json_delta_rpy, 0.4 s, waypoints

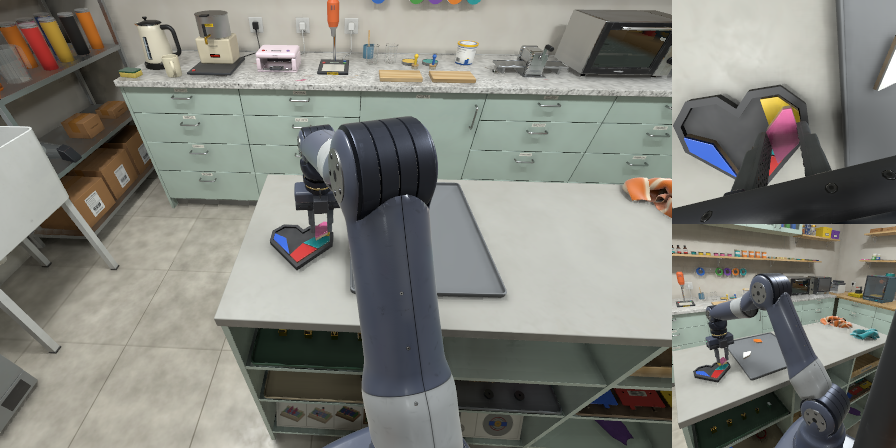R 583 -42 55, -1 0 -100, -26 -97 0, 30. Base. Head -20 42. Camera 20 125 591, 70 -26 -67, -34 -94 0

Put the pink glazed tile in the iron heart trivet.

{"arm": {"position": {"x": 20.3, "y": 31.7, "z": -5.5}, "rotation": {"roll": -0.2, "pitch": -0.4, "yaw": -1.5}, "grip": 0.17}, "base": {"forward": 0.1, "left": -0.3, "turn_left": 0.0}, "head": {"pan": -0.1, "tilt": 0.0}}
